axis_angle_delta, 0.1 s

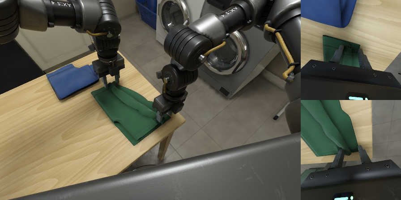R 348 -119 27, -6 13 -99, 43 -89 -14, 44. L 548 66 27, -7 13 -99, 43 -89 -14, 44. Base. Head -12 58. Camera 118 -15 531, 52 -11 -85, -21 -98 0

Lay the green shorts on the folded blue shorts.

right position: 0.0 0.0 0.0; rotation: -0.91 -0.42 0.00 1.2
left position: -0.1 0.0 0.0; rotation: -0.91 -0.41 0.00 1.2
base: 0.0 0.0 0.0
